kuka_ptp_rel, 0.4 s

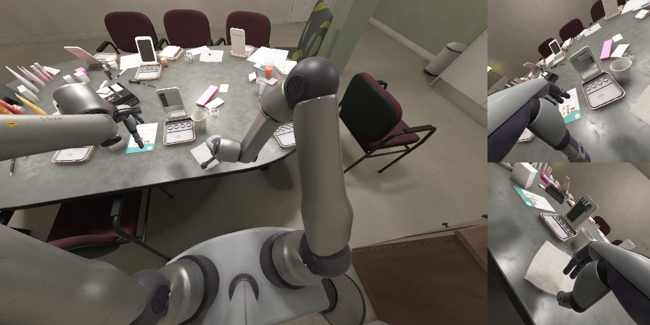R joints -21 44 133 -148 40 141, 484 10 68, 13 -5 -99, 94 31 11, 35, tips 17 25 136, 25 76 138, 5 76 138, -14 76 134. L joints -4 15 121 -79 25 76, 537 274 228, 0 0 -100, -99 -17 0, 106, tips 16 12 136, 28 -115 137, 6 -116 138, -18 -116 134. Camera 37 -15 689, 52 -12 -85, -23 -97 0

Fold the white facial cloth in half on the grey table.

R: PTP_REL {A1 -0.08, A2 0.83, A3 -0.18, A4 -0.30, A5 0.54, A6 0.50}
R: GRIP(30.0)
R: SET_thumb({thumb_x -0.6, thumb_y -4.1, thumb_z 1.6})
R: SET_index({index_x 0.6, index_y 5.1, index_z 1.6})
R: SET_middle({middle_x 0.0, middle_y 3.8, middle_z 0.8})
